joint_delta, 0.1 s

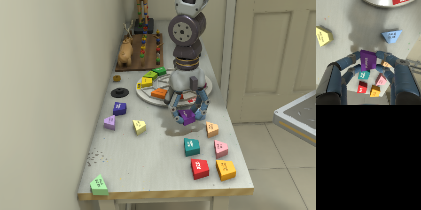R joints -34 44 127 1 9 139, 570 236 64, 0 0 -100, -28 -96 0, 33, tips 18 -24 146, 18 25 146, -18 25 146, -18 -24 146. Torso joints 520. Base. Camera 14 685 550, 71 -45 -54, -56 -83 -5

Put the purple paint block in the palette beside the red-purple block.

R520498496499506391485t500508498i500489497m500490497r500510497 B500500500
